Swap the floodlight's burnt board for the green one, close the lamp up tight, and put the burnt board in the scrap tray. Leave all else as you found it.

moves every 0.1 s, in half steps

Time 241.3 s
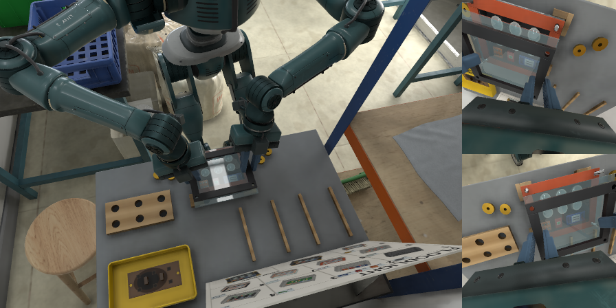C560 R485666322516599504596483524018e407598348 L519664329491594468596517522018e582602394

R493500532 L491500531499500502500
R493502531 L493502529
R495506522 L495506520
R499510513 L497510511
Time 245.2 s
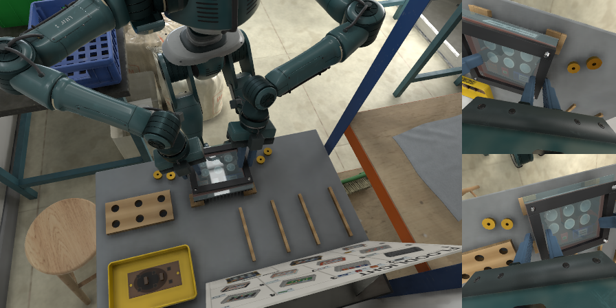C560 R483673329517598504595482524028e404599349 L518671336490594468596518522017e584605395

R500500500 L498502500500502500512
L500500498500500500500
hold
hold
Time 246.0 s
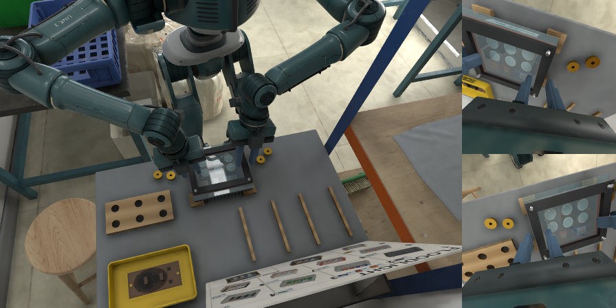C560 R483671329516599504596483522028e404599350 L518670336491594468596517523029e584603395

R472462503501556506500 L518464514508440500500
R454474505502582508500 L531474525515416503500
R438484509502598510500 L541486535515400504500e498478500
R429494511504604509500e456500538 L547496540516396506500e507486504
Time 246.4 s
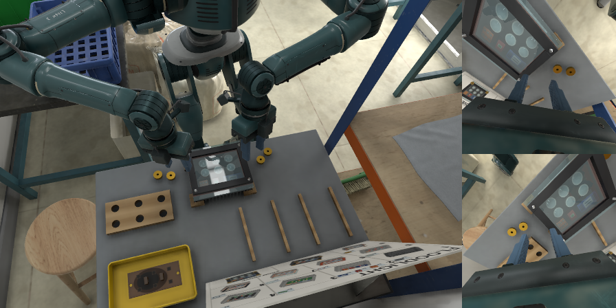C560 R474664330511599496593488465044e396598355 L524663341507597476564514575044e583598394

R431510511506606509500e465504533 L548502544514394509500e518502508
R443524510508604508500e477508522 L543508543513394511500
R457542508510602506500 L536520537510394514500
R471554507509598504500 L525532527508396515500
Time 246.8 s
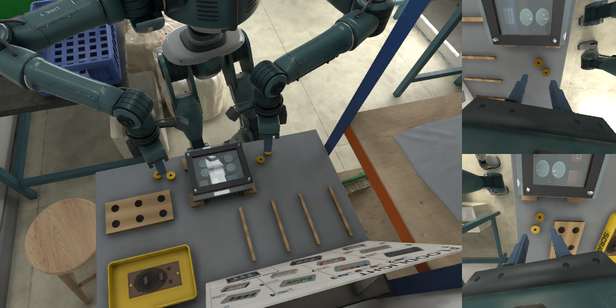C560 R461668332502600496541496409044e390599361 L534664350511599494489508599044e588600397

R481550505507578504500 L517544519506398515500
R490534502504552501500 L511550512501402514500
R496518501502528500500 L506542509499422513500
R498506500502510500500 L503528505498448509500
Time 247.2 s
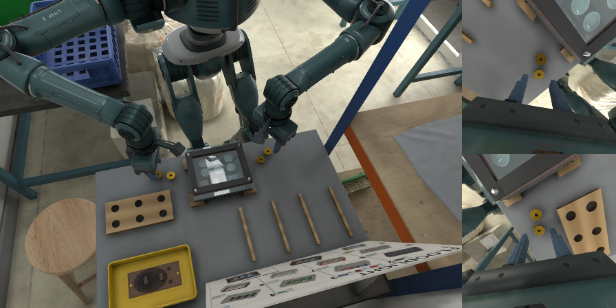C560 R458676333500600500500500400044e391601361 L536673353502600501431501573044e593608400

L502514501499472504500
L500506500
hold
hold
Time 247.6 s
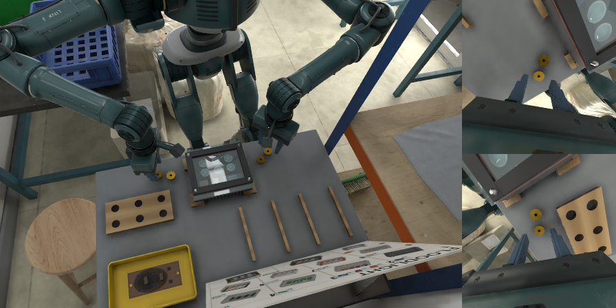C560 R458677333500600500498500400044e391601361 L536676353499600500419499559044e594609401

hold
R500508500 L500508500
R500518500 L500518498
R500530500 L498530499
R500534500500500500496 L498534499500500498497
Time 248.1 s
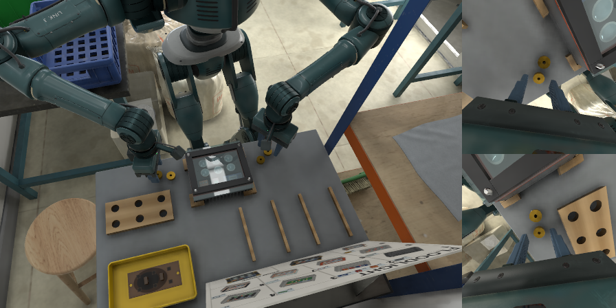C560 R458680333500600500499500400044e391602360 L536680353499600500419499559044e593611401

R498528500 L500528498500500498507
R500518500 L500518500
L500508500
hold
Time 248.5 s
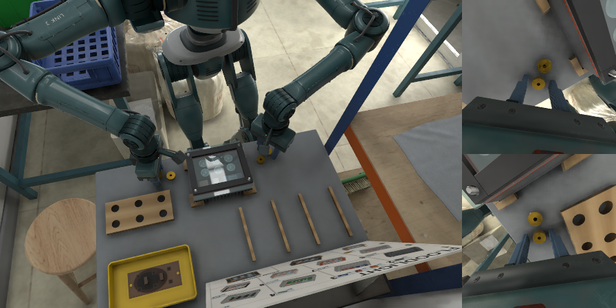C560 R458685333500600500499500400040e392603359 L536684353500600500419500559041e592614400

hold
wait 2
R500500500500500500460 L500500500500500500460
hold
hold
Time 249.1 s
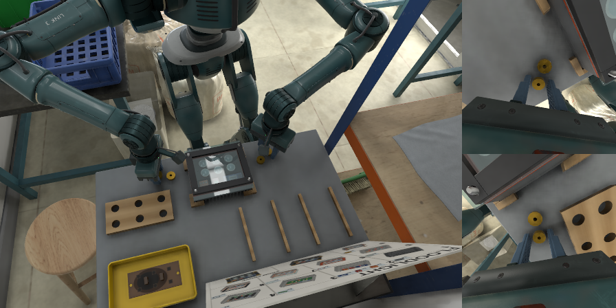C560 R458685333500600500499500400029e392603359 L536684353500600500419500559029e592614400

hold
hold
hold
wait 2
R500492500500496500500 L500492500500496500500
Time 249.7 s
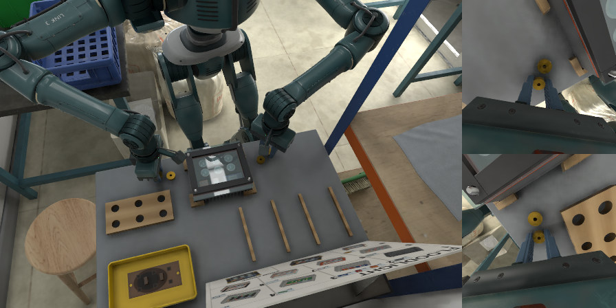C560 R458685333500600500499500400022e392603359 L536684353500600500419500559023e592614400

R500482500500488500500 L500482498500488502500
R504468501500462500500e499486502 L497466495500464502500e502496500
R509456504500434500500e498484500 L496454493500438500500e501480498
R512448505498408500500e500486502 L493446489500416500500e497472495
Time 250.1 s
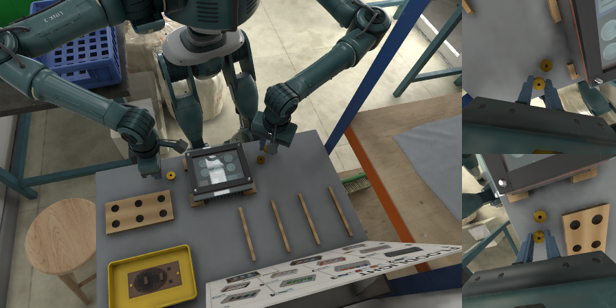C560 R459679333500600500520500402022e391601360 L536679352499600500409499542023e593611400

R512446507500394500500 L493444487500400500500e492472492
R516448506500386500500 L490446484502392500500
R518452508500384500500 L489450480500392500500
R526460512500384500500 L485462473500390500500
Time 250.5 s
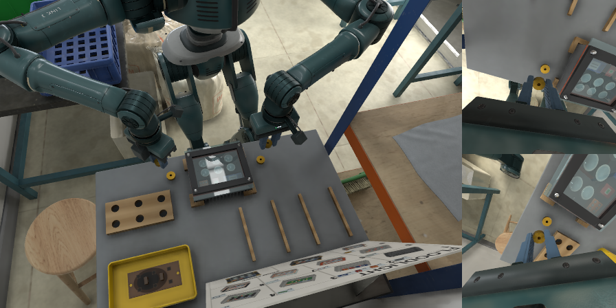C560 R462667335500600500590500456022e392598359 L533665348500600500409500458023e590606398

R534472514500386500500e522484480 L478476462500390500500
R543484516500386500500e531482474 L474486453500392500500
R550490519500386500500e540486468 L471492449500392500500
R550492521500390500500e540492468 L471494449500392500500
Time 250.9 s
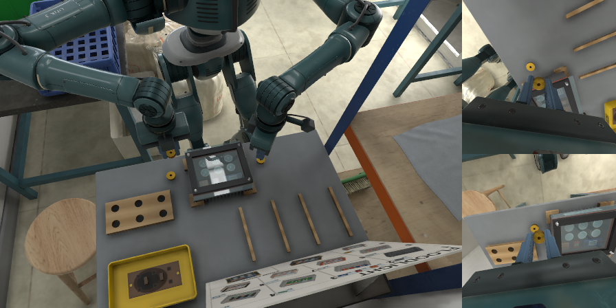C560 R471662338500600500591500541022e398595354 L528662339500600500470500405023e580604393

R546492520500398498500e537488475 L471494449500392500500
R534496514500422498500 L474496451500394500500
R523496509500450500500 L475494455498402500500
R509496504500476500500 L479494466498428500500
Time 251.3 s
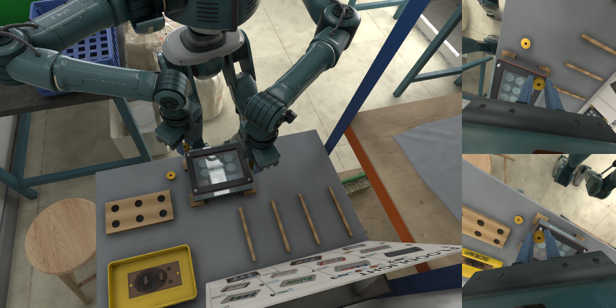C560 R479661342500600500553500585022e405594349 L522660328500600500546500411023e567604388

R502498501 L487498479500454500500
L495500489500478500500
hold
hold
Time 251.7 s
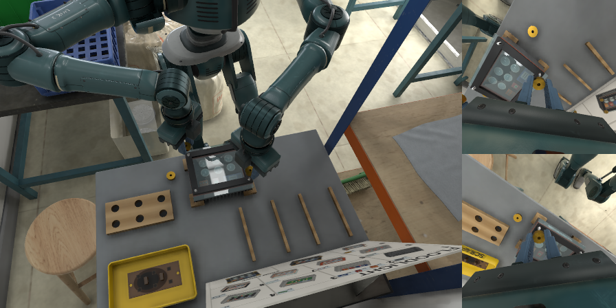C560 R480661342500600500550500587022e405594349 L520660325500600500565500424023e562604388

L500500502500500500500
hold
hold
hold
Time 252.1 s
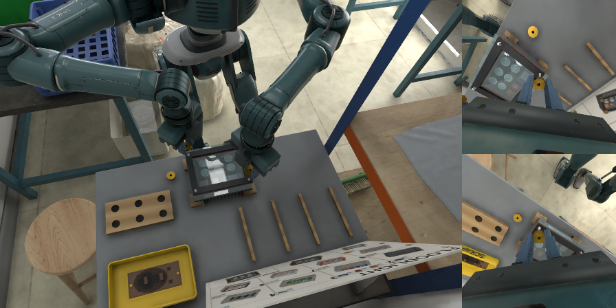C560 R480661342500600500550500587022e405594349 L520660325500600500565500424023e562604388

R500508500 L500506498
R500516500 L501516498
R502526500 L501526498
R501530498 L501530498
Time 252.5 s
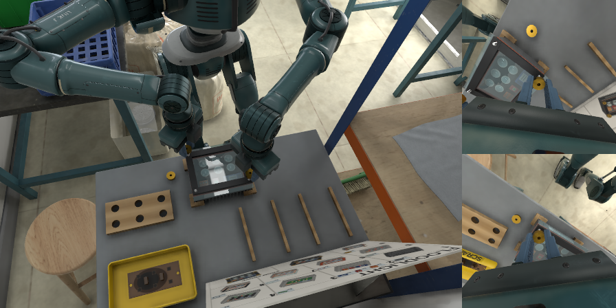C560 R480665342500600500550500587022e406595349 L521664325500600500565500424023e562606388

R500526498 L500526498
R500520500 L500520500
R500512500 L498512500
R500506500 L500506500
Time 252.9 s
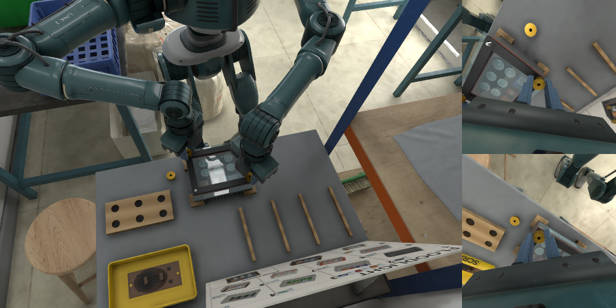C560 R480668342500600500550500587022e406596348 L521668324500600500565500424023e561608388

hold
R500504500
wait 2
R500502500500550500500 L500502500500544500500
R500500500500600500500e500498500 L500500500500590500500
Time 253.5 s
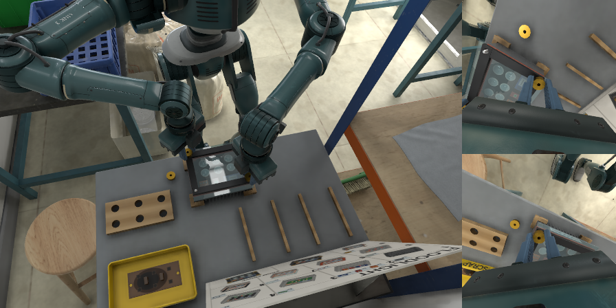C560 R480668342500600500570500571022e406597348 L521668324500600500545500411023e561608388

R500500500500616500500 L498500500500604500500
R500500500500618500500 L498500500500606500500
R500500500500618500500e498500500 L498500500500606500500
R500500500500618500500 L499500502500606500500
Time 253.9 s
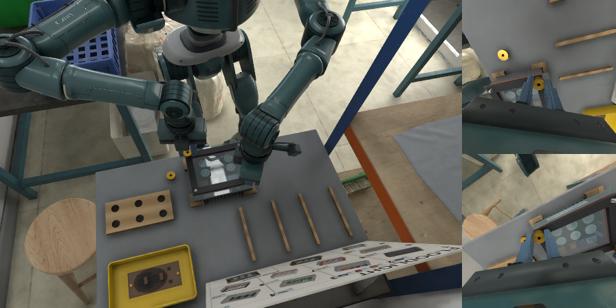C560 R480668342500600500599500490022e406597348 L521668324500600500468500405022e561608388

R500500498502618500500 L499500502500608500500
R498500499502618500500e500500502 L499500502500608500500
R498500499500620500500 L499500502500608500500
R498500499500620502500 L499500504500608500500
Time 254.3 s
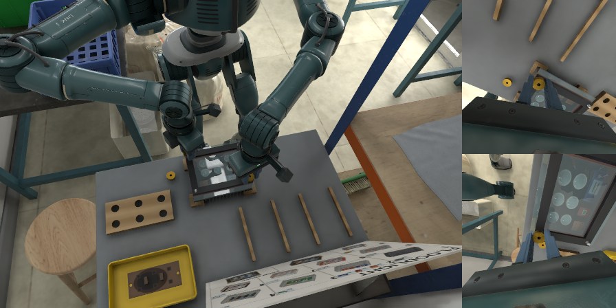C560 R480668342500600500554500416022e406597348 L520668324500600500409500458022e561608388

R498500500500618502500 L499500504500608500500
R498500500500618500500e500498500 L501500504500608500500
R498500500500616500500 L501500504500610500500
R498500500502614501500 L501500504500612500500
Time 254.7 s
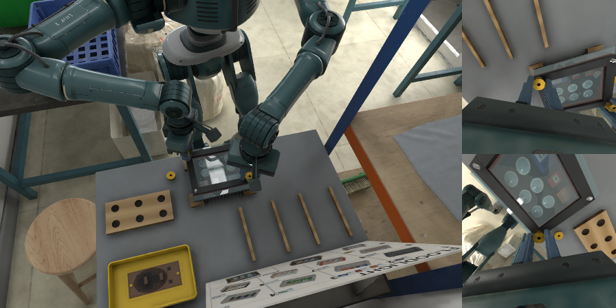C560 R480669342501600500470500405022e406597348 L520668324500600499408500539022e561607388

R498500500502612501500 L501500504500614500500
R498500500502608501500e502498500 L503500503500616500500
R498500500502606500500 L503500503500618498500
R498500500502606500500 L503500503500618498500
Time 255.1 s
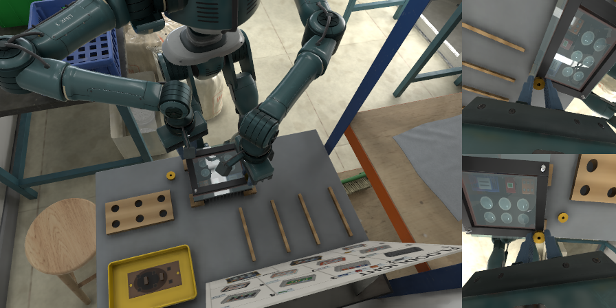C560 R480669342500600500409500458022e406598348 L520668324499600499472500596022e561607388

R498500500502606501500 L505500503500618498500
R498500500502608500500e498496500 L505500503500618498500
R499500502500608500500 L504500501500618498500
R499500502500606502500 L504500501500618498500
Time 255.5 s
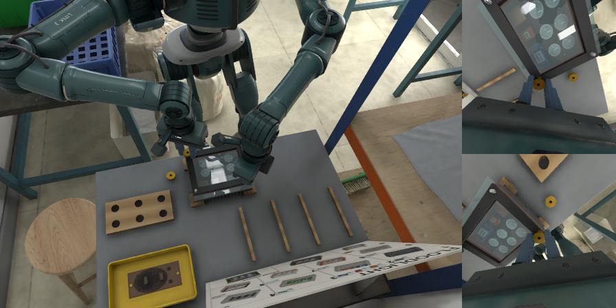C560 R480669342500600500407501536022e406598348 L520668324499600500557500582022e561607388

R499500502502606500500 L504500501498616499500
R499500502502608500500 L504500499498618499500
R498500500502606501500e500496500 L502500500498618499500
R500500500502590501514 L502500500498602499514
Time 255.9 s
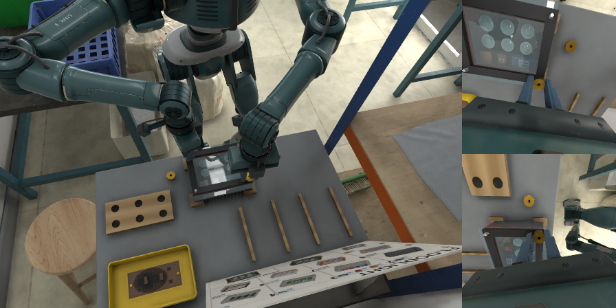C560 R480669342500600500461500592022e406598348 L520668325500600500600500508023e561607388

R500500500502518501511 L502500500500520500511
R500500502500436500500 L500500498500428500500
R500500500500400500500 L500500500500388500500
R500500500500394500500e502494500 L500500500500382500500
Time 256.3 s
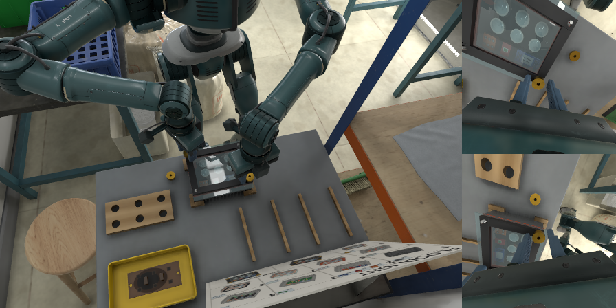C560 R480669342500600500425500567033e406599348 L521668324500600500584500554033e561607388

R500500500500392500500 L500500500500382500500
R500500500500392498500 L500500500500382500500
R500500500500394498500 L500500500500382500500
R500500500498392500500e502496500 L500500500500380502500
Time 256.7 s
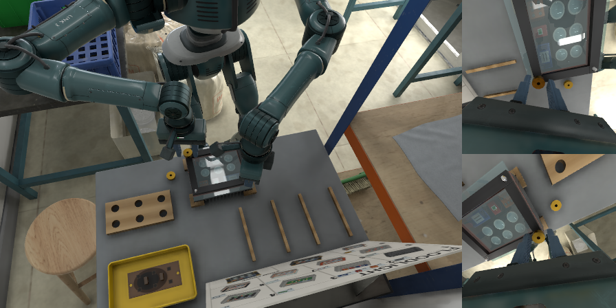C560 R480669342500600500400500491033e406598348 L520668324500600500510500599033e561607388

R500500500498394500500 L500500500500382502500
R500500500500394500500 L500500500500382500500
R500500500500394500500e502494500 L500500500502382500500
R500500500500392500500 L500500500502382500500
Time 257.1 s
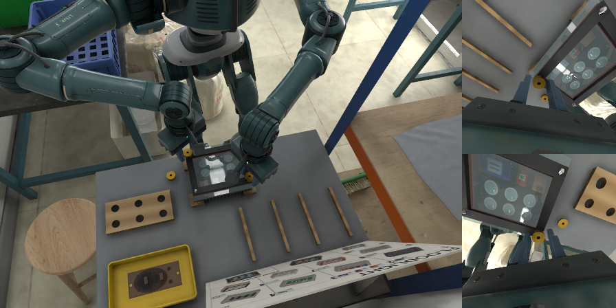C560 R480669342500600500430500428033e406597348 L520668324500600500437500577033e561607388

R502500500500392498500 L500500500500386500500
R500500500500388500500 L498500500500388500500
R500500500500386500500e502496500 L500500500500390500500
R500500500500384500500 L500500500500392500500
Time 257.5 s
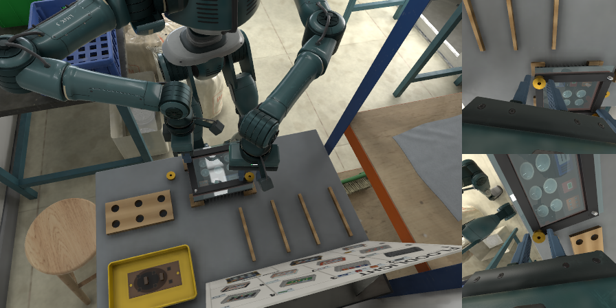C560 R480669342500600500518500402033e406597348 L520668324500600500400500492033e561607388

R500500500500384498500 L500500500500394500500
R500500500500382498500e498498500 L500500500500394500500
R500500500500380500500 L500500500500392500500
R500500500498382500500 L500500500500394500500
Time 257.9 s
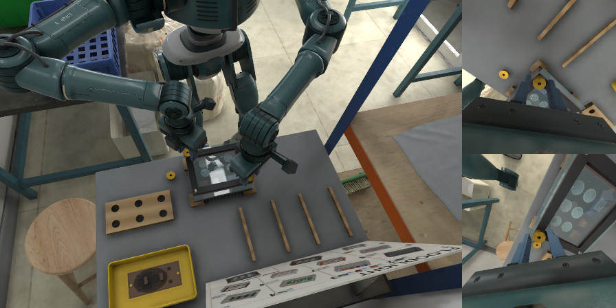C560 R480669342500600500588500453033e406597348 L520668324500600499437499423033e561607388

R500502500498380500500e502496500 L500502500502392501500
R500500500500382500500 L500500500502392501500
R500498500500384500500 L500500500500394500500
R500500500500382500500 L500500500500394500500
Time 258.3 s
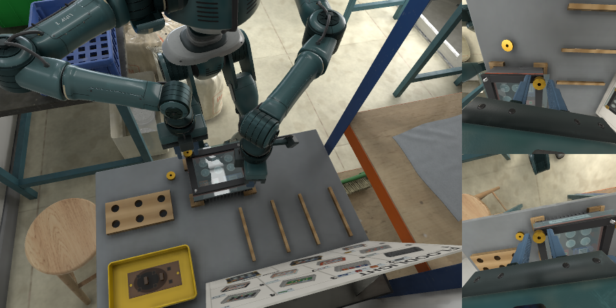C560 R480669342500600500592500540033e406597348 L520668324500600500513500401033e561607388

R500500500500382500500e504494499 L500500500500394500500
R500500500500398500467 L500500500502410500467
R500500500500480500500 L500500500502482500500
R498500500500570500500 L500500500500562500500
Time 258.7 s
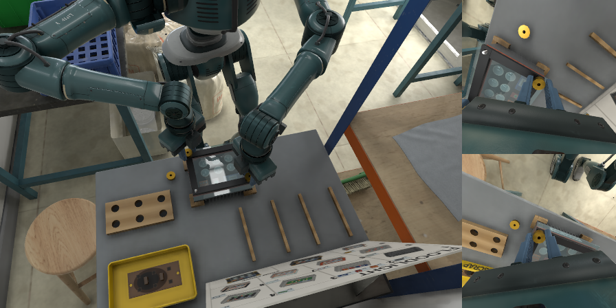C560 R480669342500600500570500571024e406596348 L521668324500600500546500411024e561607388

R500500500500612500500 L500500500498600500500
R500500500500618500500e500498500 L500500500498608500500
R500500500500620500500 L498500500500610500500
R498500500500620502500 L499500502500608500500
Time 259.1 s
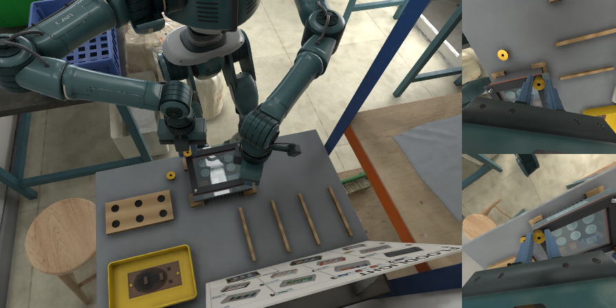C560 R480669342500600500599500489023e406597348 L521668324500600500467500406024e561607388

R498500500502620500500e498498500 L499500502498608500500
R498500500502618500500 L499500502500606500500e503502503
R498500500500618502500e502500500 L499500502500608500500
R498500500500618502500 L500500502500608500500
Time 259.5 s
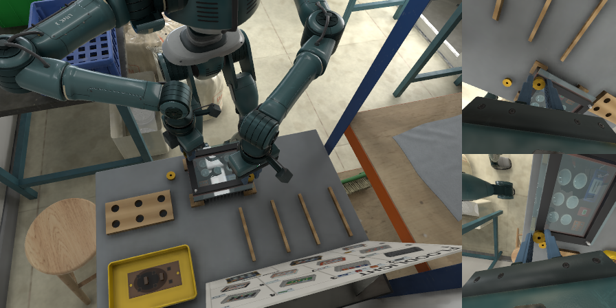C560 R480669342500600500554500416023e406597348 L520668324500600500409500459024e560607388

R498500500500618502500 L501500504500606500500
R498500500502618501500 L501500504500606500500
R498500500502614500500e498498500 L501500504500608500500
R498500500500612500500 L501500504500612500500
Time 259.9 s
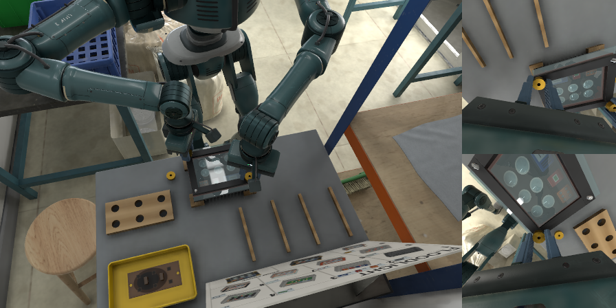C560 R480669342501600500469500405023e406598348 L520668324500600500408500539024e561607388

R498500500502610501500 L501500504500614500500
R498500500502608501500 L503500503500616500500
R498500500500608500500e502498501 L503500503500618498500
R498500500500606500500 L503500503500618498500
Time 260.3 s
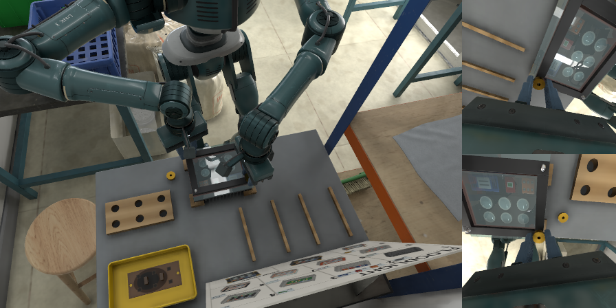C560 R480669342500600500409500458023e406598348 L520668324499600499472500596024e561607388

R498500500502606501500 L503500503500618498500
R498500500502606501500 L502500501500618498500
R498500500500608500500e498498500 L502500501500620498500
R498500500500606500500 L502500501500618500500
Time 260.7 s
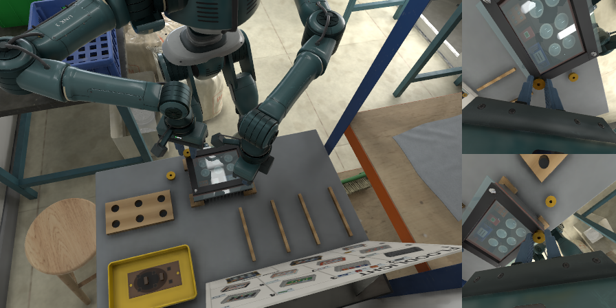C560 R480669342501600500407500536023e406598348 L520668324500600500557500582024e561607388

R498500500500606502500 L502500501500616500500
R498500500500608502500 L502500500500618500500
R498500500502608501500e500498500 L502500500498620500500
R498500500502592500515 L502500500498602500514
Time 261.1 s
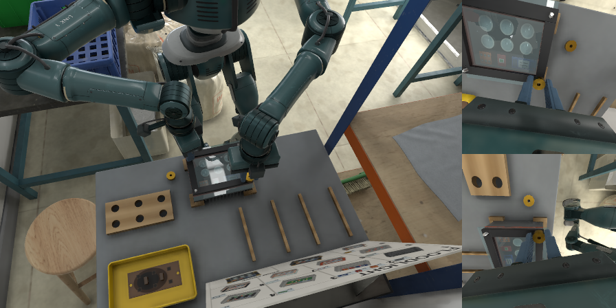C560 R480669342501600500461500592023e406599348 L520668324500600500600500507024e561607388

R498500500500518502510 L502500500500518500509
R498500500500444502500 L502500500500438500500
R502500500500444500500 L498500500500440500500
L500500500500476500500
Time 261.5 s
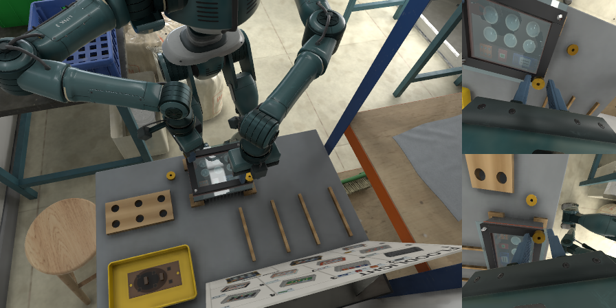C560 R480669342500600500443500582033e406599348 L521668324500600500596500529033e561607388

R500500500500496500500
hold
hold
hold
R500500500500456500500e504496499 L500500500500450500500
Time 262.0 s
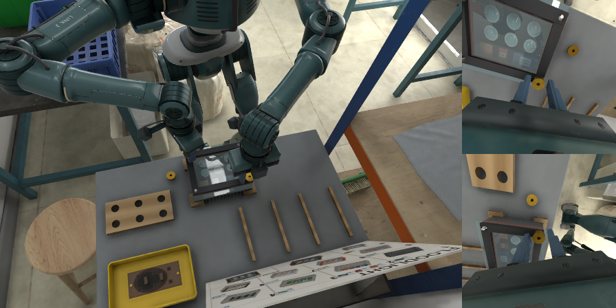C560 R480669342500600500442500581033e406599348 L521668324500600500595500531033e561607388

R500500500500410500500 L500500500500400500500
R500500500500394500500 L500500500500382500500
R500500500500394500500e502496500 L500500500500382500500
R500500500500392498500 L500500500500380500500
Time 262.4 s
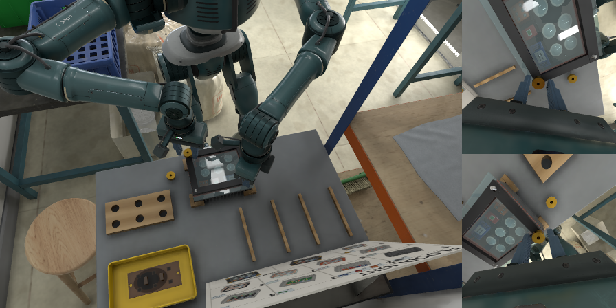C560 R480669342500600500401500512033e406598348 L521668324500600500532500595033e561607388

R500500500500392498500 L500500500500380502500
R500500500500394500500e502498500 L500498500500382502500
R500500500498394500500 L500500500502382500500
R500500500500392498500e498496500 L500500500502382500500
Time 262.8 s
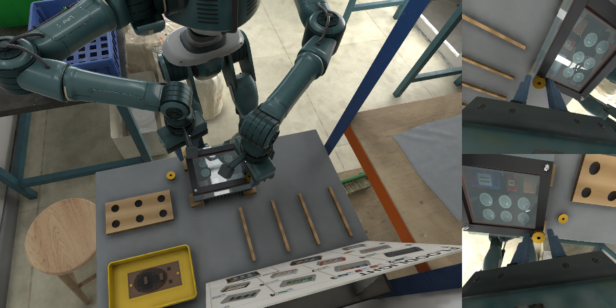C560 R480669342500600500423500436033e406598348 L521668324500600500445500584033e561608388

R500500500500392498500 L498500500500382500500
R500500500500392500500 L500502500500386500500
R500500500500390500500e502496500 L500502500500388500500
R500500500500386500500 L500498500500390500500
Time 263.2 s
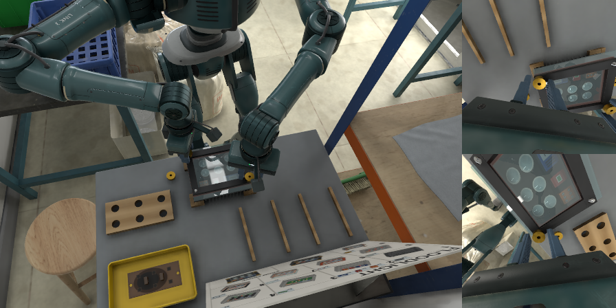C560 R480669342500600500496500400033e406597348 L520668324500600500401500513033e561607388

R500500500498384499500 L500498500500392500500
R500500500500382498500 L500500500502394500500
R500500500500382500500e502494500 L500500500502394500500e499510502
R500500500500382500500 L500500500500392500500
